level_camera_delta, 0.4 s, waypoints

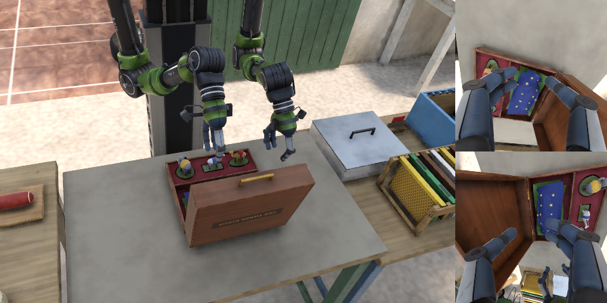R 28 717 709, 7 97 -22, -29 23 93, 45, tips 0 -31 146, 12 31 147, -12 30 147. L 225 815 825, 1 100 -5, 51 -5 -86, 44, tips 0 31 145, 12 -30 146, -12 -30 146. Base. Camera 985, 6 71 70, 100 -9 0

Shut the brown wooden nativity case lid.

R569395438481498495499t500500500i500500500m500500500 L575482589500473501501t500499500i500500500m500500500 B500500500
